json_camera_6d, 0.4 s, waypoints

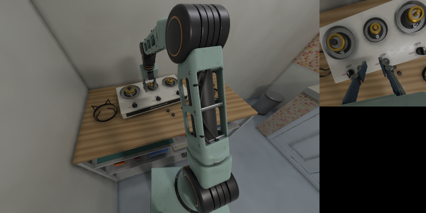R -69 -127 745, -5 52 85, 95 -24 20, 44. Camera 1513, 0 -66 -75
{"arm": {"position": [-0.069, -0.127, 0.745], "rotation": [-0.313, -0.818, 0.483, 0.949, -0.243, 0.202], "gripper": 0.044}}

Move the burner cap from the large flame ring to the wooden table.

{"arm": {"position": [-0.218, -0.169, 0.790], "rotation": [-0.472, -0.777, 0.417, 0.877, -0.365, 0.311], "gripper": 0.044}}
